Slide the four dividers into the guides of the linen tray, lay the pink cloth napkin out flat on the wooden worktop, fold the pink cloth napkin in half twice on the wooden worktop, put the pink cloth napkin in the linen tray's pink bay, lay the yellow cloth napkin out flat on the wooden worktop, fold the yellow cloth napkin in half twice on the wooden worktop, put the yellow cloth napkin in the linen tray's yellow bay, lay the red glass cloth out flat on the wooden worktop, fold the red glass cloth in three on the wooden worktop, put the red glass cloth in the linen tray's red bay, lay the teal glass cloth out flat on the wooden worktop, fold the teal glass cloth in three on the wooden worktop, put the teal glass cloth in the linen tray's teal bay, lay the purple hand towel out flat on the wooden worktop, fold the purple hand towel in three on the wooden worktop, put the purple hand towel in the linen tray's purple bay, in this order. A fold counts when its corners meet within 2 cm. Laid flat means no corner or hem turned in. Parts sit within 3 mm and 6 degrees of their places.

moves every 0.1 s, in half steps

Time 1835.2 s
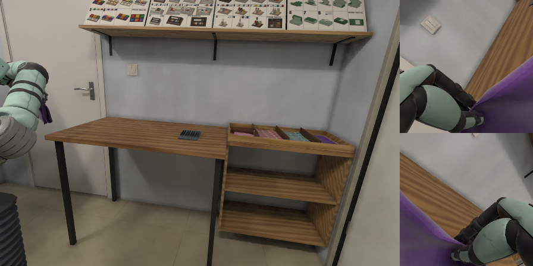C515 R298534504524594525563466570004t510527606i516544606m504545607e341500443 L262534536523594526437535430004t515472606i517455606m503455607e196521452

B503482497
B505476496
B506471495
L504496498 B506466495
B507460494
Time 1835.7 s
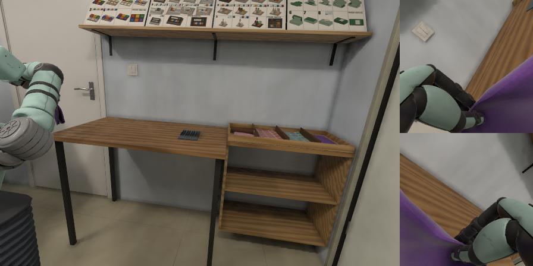C515 R315534504524594524564466569004t510527606i516544606m504545607e357500443 L279534537524594525436535431004t515472606i517455606m503455607e212521454

B508455493
R505496495 B508451492
B509448491
B510444491
B511440490
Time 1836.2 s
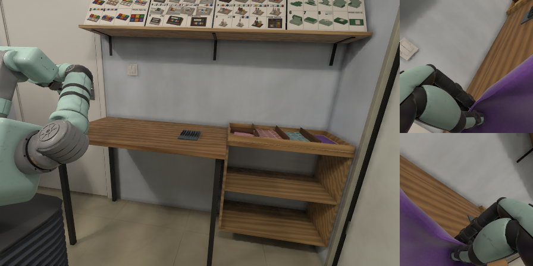C515 R347534504524594524566466567004t510527606i516544606m504545607e388500442 L313533538524594525434535433004t515472606i517455606m503455607e243521457

B511437490
B511434490
B512432489
B512430488
B512429488
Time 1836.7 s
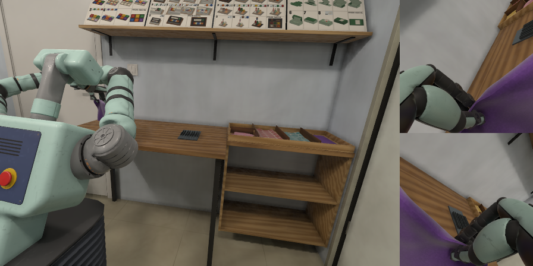C515 R391534502525594523569466564004t510527606i516543606m504545607e428500439 L358533538525594524431535436004t515472606i517455606m503455607e285521460

B512429489
B513429489
B513429488
B512429488
B512430489
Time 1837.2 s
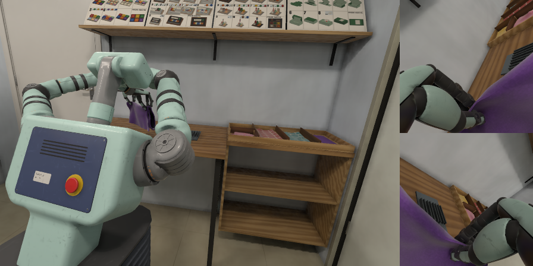C515 R437534499526594521572466561004t510527606i516543606m504545607e472500433 L406534536526594523429535439004t515472606i517455606m503455607e329521461

B512432490
B511435490
B511438490
B511440490
B510443491
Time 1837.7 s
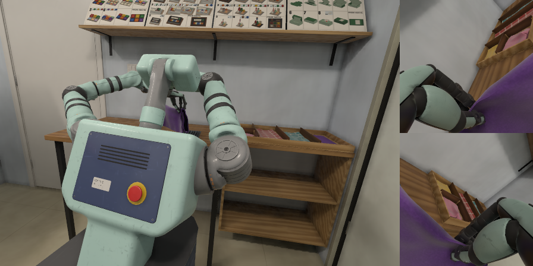C515 R479534494527594521574466558004t510527606i516543606m504545607e511500427 L449533532527594522426535442004t515472606i517455606m503455607e370521460

B509447491
B508452492
B508456493
B507461494
B506466495
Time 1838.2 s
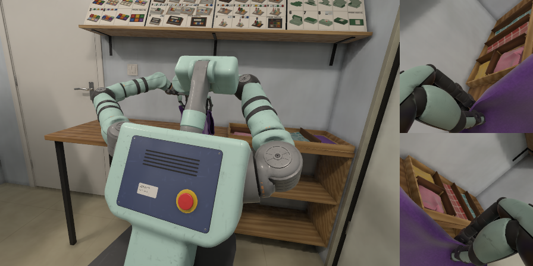C515 R510534489528594520576466556004t510527606i516543606m504545607e539500421 L481533528528594521425535444004t515472606i517455606m503455607e399521458

B505471495
B504476496
B503482497
B502488498
B501494499
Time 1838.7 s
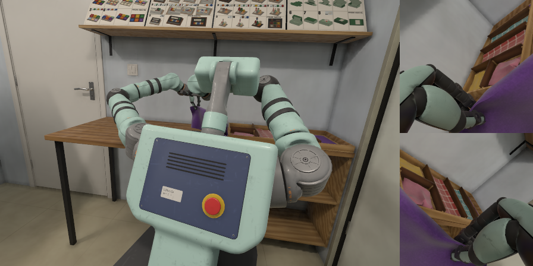C515 R524534486528594519577466554004t510527606i516543606m504545607e552500418 L496533526528594520424535445004t515472606i517455606m503455607e413521457

B503498498
B508498492
B515496484
B523493475
B530490466
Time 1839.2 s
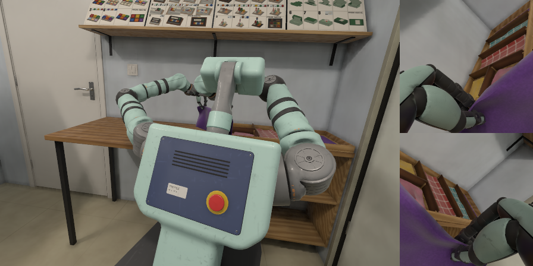C515 R531533489529594519578466552004t509527606i516543606m504545607e561500421 L504533529529594519422535448004t515472606i517455606m503455607e423521467

B537488459
B543486453
Rt505522493 B547484447
B551482442
B555480438
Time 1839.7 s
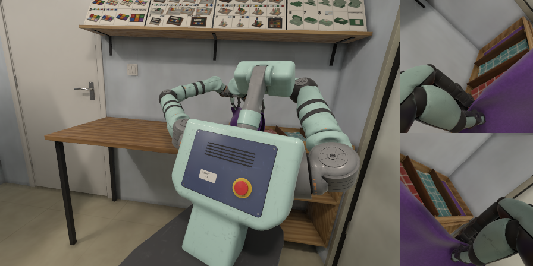C515 R579534499532594512587466535004t509527606i516543606m504545607e592500426 L561534544532594513413535465004t516472606i517455606m503456606e465521496

B557479436
B558479435
B558480435
B556480437
B554481440
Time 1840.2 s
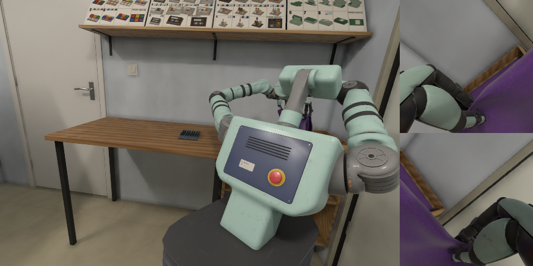C515 R639534497534594504593466512004t508527606i516543606m504545607e632500423 L632534545534594505407535487004t516472606i517455606m503456606e527521523

B551482444
B546484448
B541486454
B535489461
B528491469
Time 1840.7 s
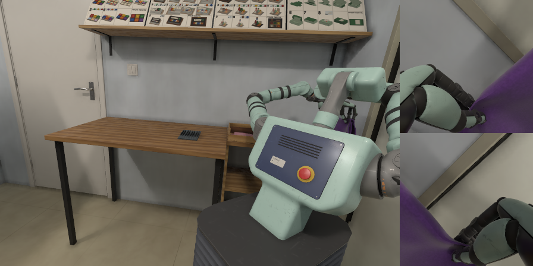C515 R683534486534594498594466495004t508527606i516542605m504545607e662500415 L686534535534594498406535505003t516472606i517455606m503456606e577521533

B521493477
B513496486
B505499494
hold
hold
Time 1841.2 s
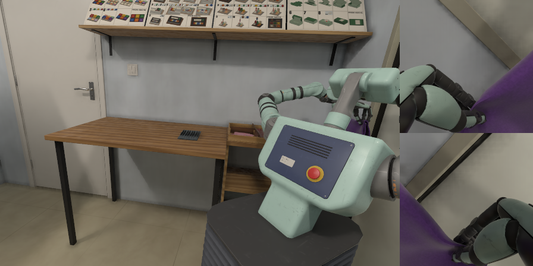C515 R693534482534594496593466490004t508527606i516542605m504545607e670500412 L698533530535594497407535509003t517472606i517455606m503456606e591521534

hold
hold
hold
hold
hold
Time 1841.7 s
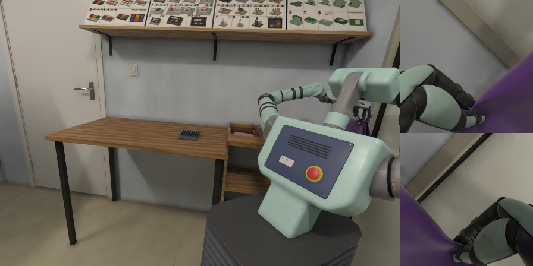C515 R694534482534594496594466490004t508527606i516542605m504545607e670500412 L698534530535594497407535509003t517472606i517455606m503456606e591521533

hold
hold
hold
hold
hold
